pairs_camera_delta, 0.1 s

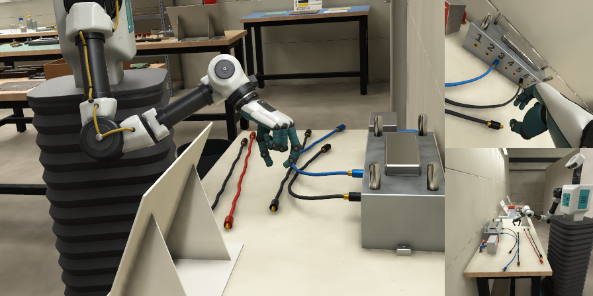R 122 28 1268, 8 99 15, 89 0 -45, 27, tips 15 26 124, 24 68 125, 6 68 125, -10 40 66, -22 39 59. Base. Camera 521, -9 -95 -29

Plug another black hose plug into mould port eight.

position x=-9 y=+0 z=+8 rotation rx=-2.2 ry=-8.0 rz=-2.1 grip=-1 thumb thumb_x=+0 thumb_y=+0 thumb_z=+0 index index_x=+0 index_y=+0 index_z=+0 middle middle_x=+0 middle_y=+1 middle_z=+0 ring ring_x=+0 ring_y=+0 ring_z=+0 little little_x=+0 little_y=+0 little_z=+0 | base forward=+0 left=+0 turn_left=+0.0
